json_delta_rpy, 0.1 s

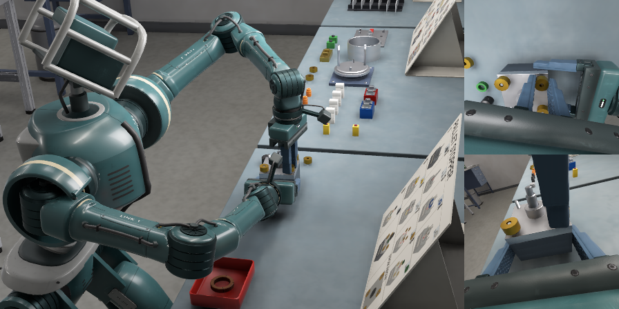R 397 218 27, -4 95 -29, 100 5 0, 84. L 428 219 75, 0 0 -100, -21 -98 0, 20. Base. Camera 798 -1342 943, -28 84 -46, 96 28 -7

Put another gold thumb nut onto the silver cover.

{"right": {"grip": 0.67}, "left": {"position": {"x": -0.2, "y": 0.3, "z": -0.3}, "rotation": {"roll": 0.0, "pitch": 0.0, "yaw": -0.2}, "grip": 0.31}}
